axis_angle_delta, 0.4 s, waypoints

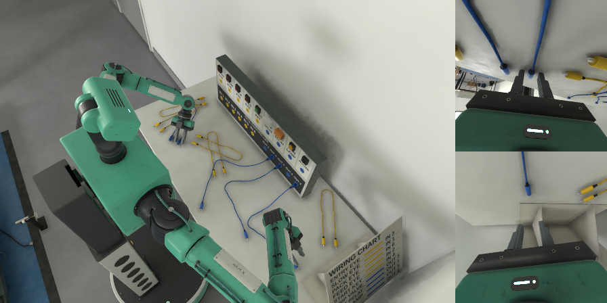R 405 -542 917, 10 -64 -77, 99 16 -1, 33. L 411 278 816, -57 -30 -77, 46 -89 0, 29. Base. Camera -26 -627 2127, 37 43 -82, 77 -64 0

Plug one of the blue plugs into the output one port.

right position: 0.0 0.0 0.0; rotation: 0.78 -0.57 -0.26 0.1
left position: 0.0 0.1 0.0; gripper: 0.0
base: 0.0 0.0 0.0
